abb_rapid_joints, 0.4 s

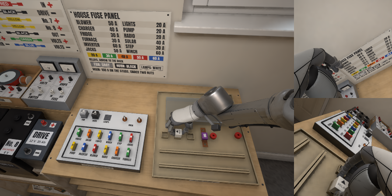R joints 77 53 -133 70 9 40 53, 634 -292 45, 0 0 -100, 6 100 0, 23, tips 15 30 134, 25 70 135, 7 70 135, -10 44 64. L joints 98 41 -49 93 70 -105 66, 689 69 619, 0 0 -100, -100 0 0, 104, tips 9 10 133, 25 -112 135, 7 -113 135, -11 -113 131. Torso joints 834. Base. Camera 257 -187 711, 65 4 -76, 2 -100 -3
T_ROB_R: MoveAbsJ [77.3,52.9,-132.6,70.4,8.8,39.6,52.6], vmax, fine, tool0;
T_ROB_R: g_MoveTo 23.3;
T_ROB_R: Set_thumb [15.2,30.2,133.9];
T_ROB_R: Set_index [25.3,69.8,135.2];
T_ROB_R: Set_middle [6.8,69.5,135.2];
T_ROB_R: Set_ring [-10.4,43.8,63.9];
T_ROB_L: MoveAbsJ [98.1,41.4,-48.7,93.4,69.6,-105.2,65.7], vmax, fine, tool0;
T_ROB_L: g_MoveTo 103.7;
T_ROB_L: Set_thumb [8.8,9.9,133.1];
T_ROB_L: Set_index [24.9,-112.5,134.8];
T_ROB_L: Set_middle [6.5,-112.6,135.3];
T_ROB_L: Set_ring [-11.3,-113.2,131.3];
Set_torso [833.8];
Set_base [0.0,0.0,0.0];

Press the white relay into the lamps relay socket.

T_ROB_R: MoveAbsJ [83.2,55.6,-134.1,76.2,7.4,37.4,58.4], vmax, fine, tool0;
T_ROB_R: g_MoveTo 8.4;
T_ROB_R: Set_thumb [16.0,44.8,130.0];
T_ROB_R: Set_index [24.4,62.3,133.3];
T_ROB_R: Set_middle [6.1,61.9,132.0];
T_ROB_R: Set_ring [-11.4,45.3,60.9];
T_ROB_L: MoveAbsJ [98.1,41.5,-48.6,93.5,69.6,-105.2,65.7], vmax, fine, tool0;
Set_base [0.0,0.2,0.0];
